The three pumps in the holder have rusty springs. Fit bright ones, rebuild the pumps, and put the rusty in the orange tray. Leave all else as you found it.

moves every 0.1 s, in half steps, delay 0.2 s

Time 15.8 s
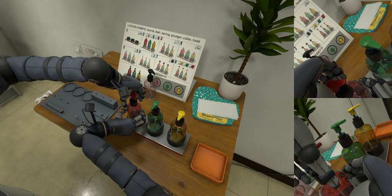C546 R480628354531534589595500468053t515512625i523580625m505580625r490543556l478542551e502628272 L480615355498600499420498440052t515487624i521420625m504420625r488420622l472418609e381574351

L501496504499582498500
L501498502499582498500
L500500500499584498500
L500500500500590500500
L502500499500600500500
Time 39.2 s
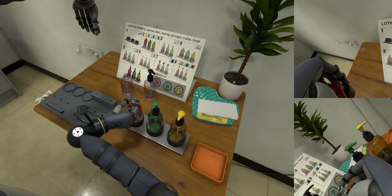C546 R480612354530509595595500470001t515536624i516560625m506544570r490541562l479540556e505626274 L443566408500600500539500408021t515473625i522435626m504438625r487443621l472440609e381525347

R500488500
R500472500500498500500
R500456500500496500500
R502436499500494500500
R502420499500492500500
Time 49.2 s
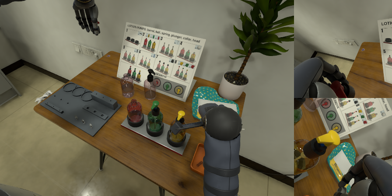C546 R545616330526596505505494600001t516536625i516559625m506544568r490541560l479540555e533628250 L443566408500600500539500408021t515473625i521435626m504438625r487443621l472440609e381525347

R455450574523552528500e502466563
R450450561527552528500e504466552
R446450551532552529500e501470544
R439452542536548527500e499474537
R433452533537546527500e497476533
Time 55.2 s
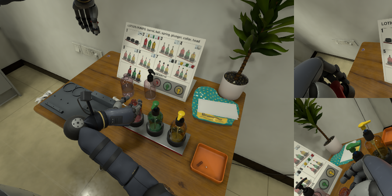C546 R480611354525528593596506472018t515524625i515570626m507543574r490540566l479539559e502627273 L443566408500600500539500408021t514472624i523435626m504438625r487443621l472440609e381525347

R503464508493492498500t500504500i500495500
R508464529483484495500t500505499i501495499e520476531
R512470551471474491500t500504500i500496500e544458550
R517476570464466488500t500504499i500496499e555446559 Lt504480494m500504498
R516484579457460488500t499500500i499500500e548448549
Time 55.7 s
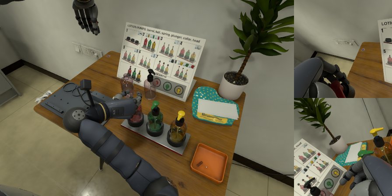C546 R481604358518536592598501481012t516527624i516566625m507544574r490540566l479539559e504624277 L443566408500600500539500408021t514472624i523435626m504438625r487443621l472440609e381525347

R507498576455458487500e533458537
R497512567455456487500e522464530
R490526559455456487500e514468527
R483534553455456487500e507466525
R476542545455456487500e502464529
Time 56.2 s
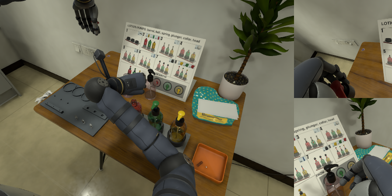C546 R482604376493569572598489519011t515528624i515565625m507544574r490540566l479539559e514612289 L443566408500600500539500408021t515472624i523435626m503438625r487443621l472440609e381525347

R471548538455456487500e508452533
R465556521455456487500e507454531
R461560504455458489500e505452530 Lt505479494
R458564490457460488500e501454527
R458560485462462488500e497454527
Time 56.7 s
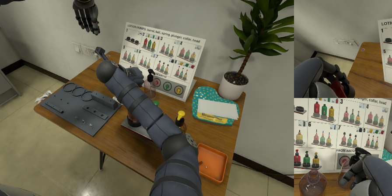C546 R474618384482593532580495559011t515528624i515565625m507544574r490540566l479539559e516601297 L443566408500600500539500408021t515472624i523435626m503438625r487443621l472440609e381525347

R469548486471472491500e495464521
R482528492482484496500e497472514 Lt503479493i498517494
R492512496491492499500e498484507
Re501494502
Lt503477493i498519494
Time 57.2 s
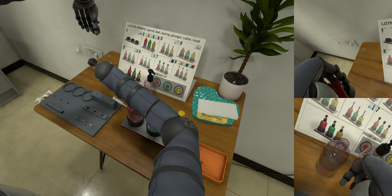C546 R466630380485599502563508577011t515528624i515565625m507544574r490540566l479539559e516590303 L443566408500600500539500408021t516472624i523435626m503438625r487443621l472440609e381525347

hold
Rt500498500i500502500 Lt503476492i498519493m501504499
R497494499
R497486497e505484507 Li498520493
R492480495501496502500e512476509 Lm500505498
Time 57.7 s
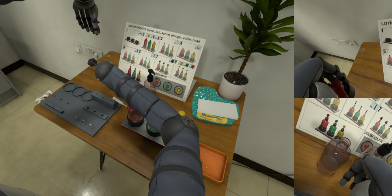C546 R466630380485599501563509577013t515527624i515566625m507544574r490540566l479539559e516590304 L443566408500600500539500408021t516472624i522435626m504438625r487443621l472440609e381525347

R489478493503488501500e517480505
R483486489503478503500e520494497
R479496484506470504500e524504491
R481506483506474504500
R485512488503480503500
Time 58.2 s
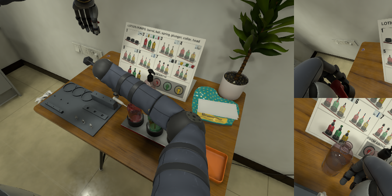C546 R463626378483599502553508584014t515526624i515567625m507544574r490540566l479539559e519586304 L443566408500600500539500408021t516472624i522435626m504438625r487443621l472440609e381525347

R490520495
R494524500
R494526500
R496524499
R497518499
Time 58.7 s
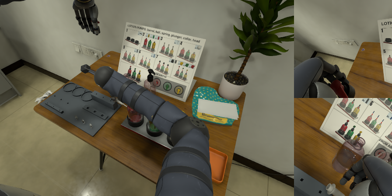C546 R460631377481598501543507590014t515526624i515567625m507544574r490540566l479539559e521589302 L443566408500600500539500408021t516472624i522435626m504438625r487443621l472440609e381525347

R498512501
hold
hold
Rt500504500i500497500
Rt500505500i500496500
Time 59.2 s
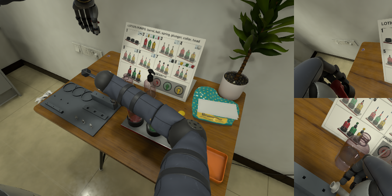C546 R459634377481598501543507590014t515526624i515567625m507544574r490540566l479539559e520591302 L443566408500600500539500408021t516472624i522435626m504438625r487443621l472440609e381525347

Ri500496500
Rt500504500i500496500 Lt502476492
Rt501504500i501496500
Rt501504500i501496500
Rt501504500i501496500
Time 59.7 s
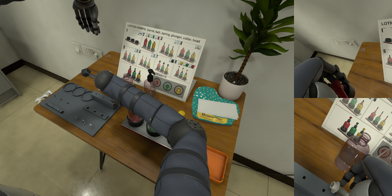C546 R459634377481598502543507590006t514532624i515562625m507544574r490540566l479539559e520591302 L443566408500600500539500408021t515472624i522435626m504438625r487443621l472440609e381525347

Rt501505500i500496500
Rt501504499i500497499m500500499
Ri500496498m500500497r500500498l500500498
Rt501506498i501494498r500500497
Rm500500497l501500497
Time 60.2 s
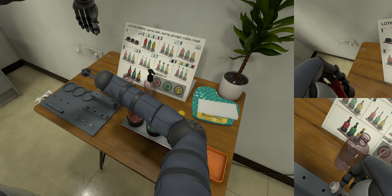C546 R459634377481598502543507590003t514534625i516559626m507544574r490540566l479539559e520591302 L443566408500600500539500408020t515472624i522435626m504438625r487443621l472440609e381525347

Rm500500497r500500497
hold
Rt501506499r500501498l500501499
hold
R498496501
R498492501
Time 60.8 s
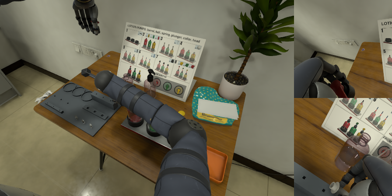C546 R459634377481598502543507590002t514534624i516559625m507544569r490540561l479540556e520591302 L443566408500600500539500408020t515472624i522435626m504438625r487443621l472440609e381525347

R495486504
R493480505
R493474505
R494468507
R495456508
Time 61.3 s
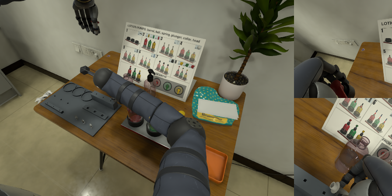C546 R458631377481598502543507590002t514535625i516559625m507544569r490541561l479540555e519590303 L443566408500600500539500408020t515472624i522435626m504438625r487443621l472440609e381525347

R495444510503500501500e498468513
R496438506508506504500
R496436501514514508500
R498436494523524511500
R498438488531530514500
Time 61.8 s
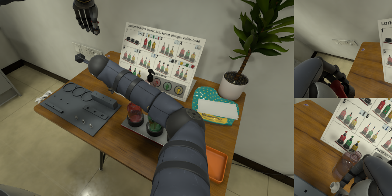C546 R456619379480598504544505590002t514535625i516559625m507544569r490541561l479540555e518583305 L443566408500600500539500408020t515472624i522435626m504438625r487443621l472440609e381525347

R496440484534534517500
R494442483535536519500e497506499
R492442484535536519500e490502502
R492442484536536517500e488490507
R498446482536538517500e491474512
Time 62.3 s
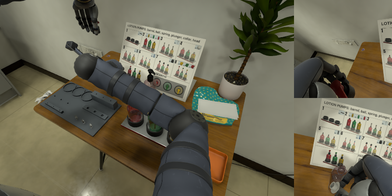C546 R455602378473589537567490573002t514535625i516559625m507544569r490541561l479540555e520584305 L443566408500600500539500408020t515472624i522435626m504438625r487443621l472440609e381525347

R507452478536538517500e496468512
R521462469534536517500e499496503
R533472462534534517500 Lt504477492i498520492
R534484466526528514500
R523490475521518511500e488558479
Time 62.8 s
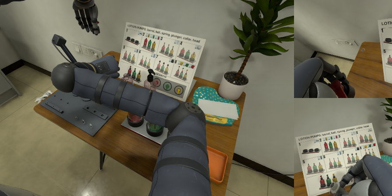C546 R457588373479566572589484542002t514535625i516559625m507544569r490541561l479540555e518580306 L443566408500600500539500408020t515472624i522435626m504438625r487443621l472440609e381525347

R522494479516516509500e460618455
R529498479515518507500e456616448
R537496474520524508500e463592450
R546490464528530513500e464580449
R552490456533536516500e466574447
